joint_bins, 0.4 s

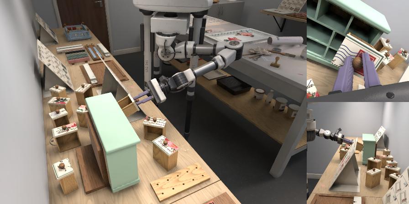R joints -92 97 102 142 51 3 3, 644 -57 196, 59 -77 -26, -48 -59 65, 16. Torso joints 667. Base. Camera 1406 208 718, -81 -20 -55, -24 97 0

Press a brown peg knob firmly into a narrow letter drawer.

134 150 126 128 120 126 119 0 128 128 128 128
